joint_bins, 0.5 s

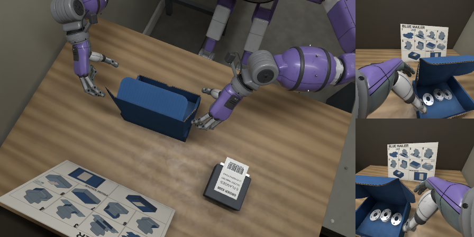R joints 77 52 -16 86 80 -81 28, 588 -300 986, -7 59 -81, 99 -3 -11, 90, tips 15 -6 124, 24 99 125, 6 100 125, -10 40 66. L joints 119 42 -85 110 63 -57 95, 564 4 987, -2 -60 -80, -99 -10 10, 90, tips 15 6 125, 21 -99 125, 4 -99 125, -12 -99 122. Torso joints 366. Base. Camera 850 54 1792, -27 -12 -96, -38 92 -1

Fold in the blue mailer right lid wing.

126 127 127 135 125 130 135 239 128 128 128 128 128 128 128 128 128 128 128 128 128 128 128 129 127 128 129 238 128 128 128 128 128 128 128 128 128 128 128 128 128 128 128 128
